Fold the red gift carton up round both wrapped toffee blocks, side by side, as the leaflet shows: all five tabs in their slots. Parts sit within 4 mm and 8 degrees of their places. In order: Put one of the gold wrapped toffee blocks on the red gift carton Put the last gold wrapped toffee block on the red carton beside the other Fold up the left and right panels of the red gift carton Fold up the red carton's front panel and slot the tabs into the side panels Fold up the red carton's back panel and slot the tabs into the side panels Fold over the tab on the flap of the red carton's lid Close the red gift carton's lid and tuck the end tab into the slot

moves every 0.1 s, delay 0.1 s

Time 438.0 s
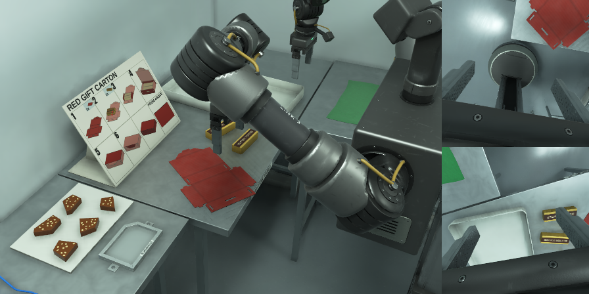C537 R565692614500600500452500413110e622598604 L502682500500600500548500587110e491598440

hold
B503500494
B511500480
R500500501 B519499465
R499502503 B522499460
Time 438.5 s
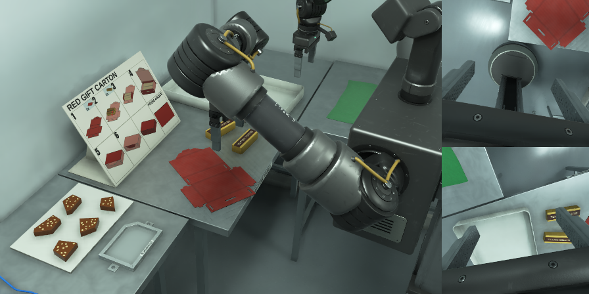C537 R568692616500600501448500414110e624598604 L501681504500600500552500586110e489598443

B517500470
hold
L502498495
R502495493
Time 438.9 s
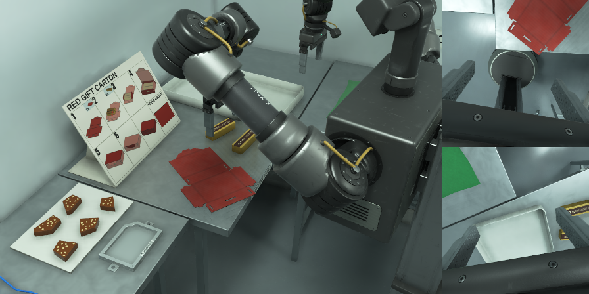C537 R574693623500600499442500418110e630598606 L499682517500600499558500582110e482598458

hold
hold
hold
hold
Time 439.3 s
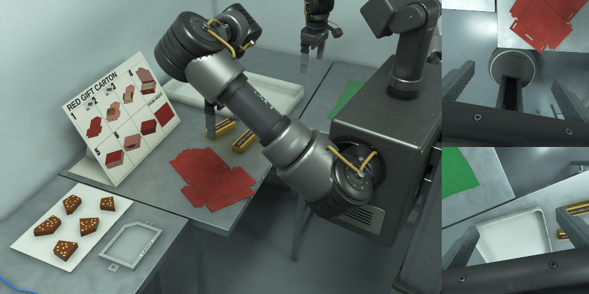C537 R574693623500600500442500418110e630598606 L499682516500600500558500582110e482598457

hold
hold
hold
hold
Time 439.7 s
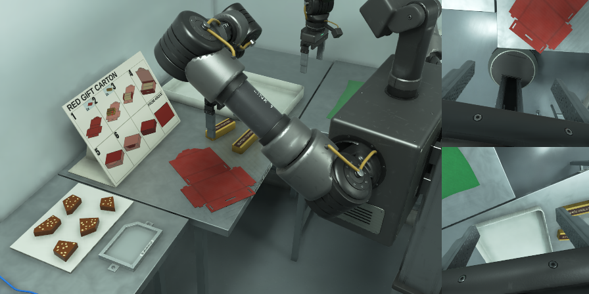C537 R574692622500600500442500418110e630598606 L499682515500600500558500582110e482598457

R500501502
R502500503500500501500
R506498505500499502500
R510496507501498503500
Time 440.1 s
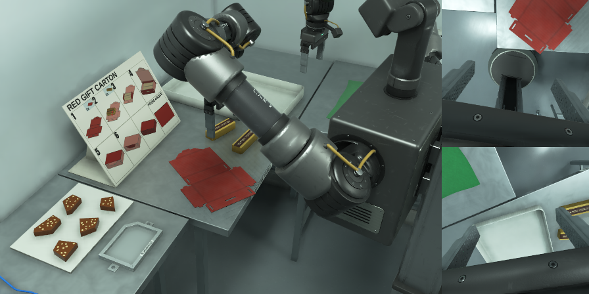C537 R575692624499600500443499418110e632598606 L499682516500600500558500582110e482598457

R513496511501498505500
R516498514501498506500
R518500516501496507500
R520502516501495508500e539521504
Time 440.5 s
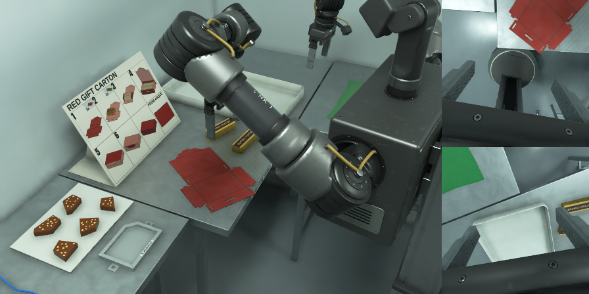C537 R582691629490599501447496416110e645602607 L499682516500600500558500582110e482598457

R521504515501494509500e542527504
R521508513501493509500e542532503
R518513511502491510500e540538503
R514518508502490511500e537546504
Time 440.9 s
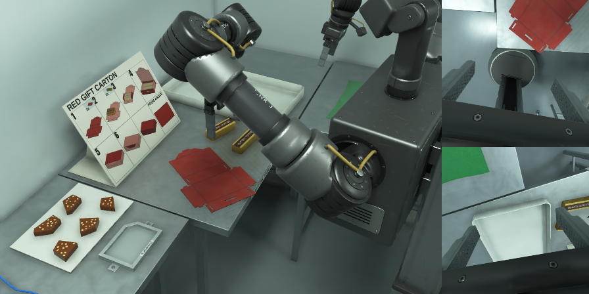C537 R590695635476597501457490410110e663616608 L499682516500600500558500582110e482598457

R508523504501488511500e533551504
R500527499502485512500e526557504
R490529495502483512500e516561506
R480530491503483513500e507565506
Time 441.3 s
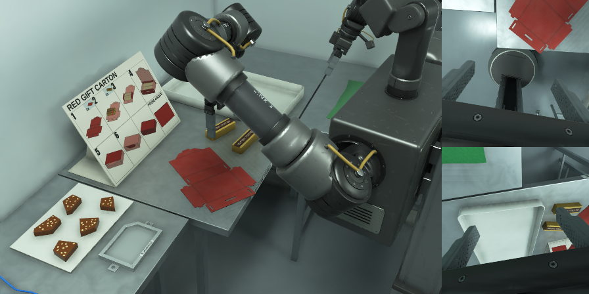C537 R591706635459591496480486403110e674640610 L499682516500600500558500582110e482598457

R472528488503484512500e497561506
R463525485503484511500e486556508
R459522483502486510500e479550508
R452516480503485510500e471544509
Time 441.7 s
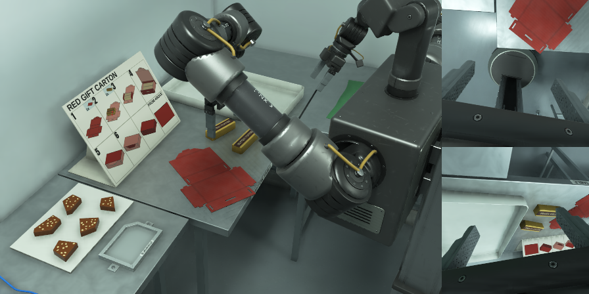C537 R576717629446583488505489401110e669665613 L499682516500600500558500582110e482598457

R449512478504484509500e465537509
R446507475505483508500e459530510
R445501473506483508500e457523509
R445496472508482508500e454519508
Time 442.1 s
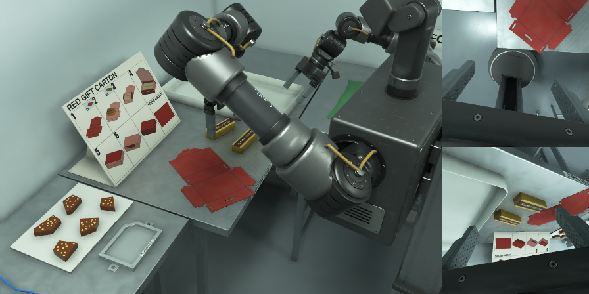C537 R553720619440577479531498405110e652678618 L499682516500600500558500582110e482598457

R448493472509483507500e453512507
R453491472509484506500e454506506
R458488473509484505500e457500505
R462487475509485505500e460496504
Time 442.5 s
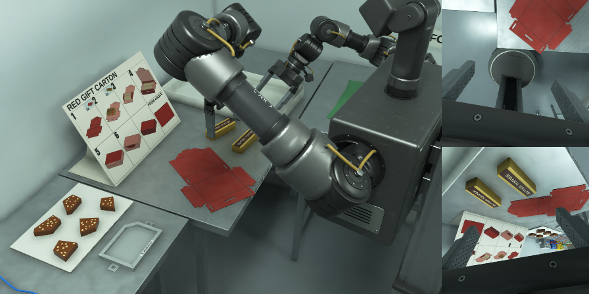C537 R532717607439575474553514417110e632682620 L499682516500600500558500582110e482598457

R467487477509487504500e465495502
R472488480508489504500e469494501
R478490483507491503500e475494500
R484492487506493502500e481494500
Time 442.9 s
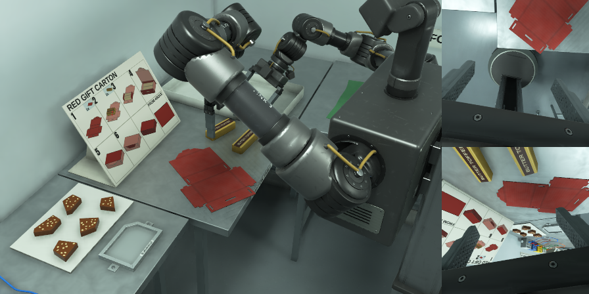C537 R520712598440575473565527429110e618679621 L499682516500600500558500582110e482598457

R489494491504495501500
R494496495502497501500
hold
hold
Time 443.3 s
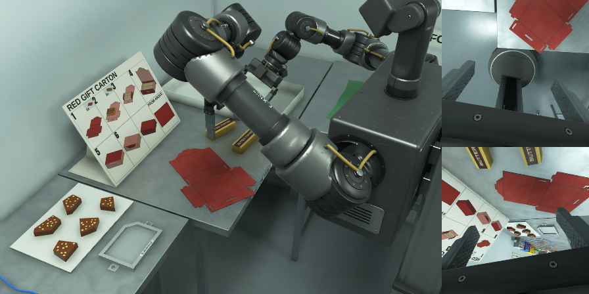C537 R517710596440575472569531434110e614678621 L499682516500600500558500582110e482598457

hold
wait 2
Re499501501 L500499500e503501498
R500499500e498503501 Le506500497
Re497504501 Le510497496
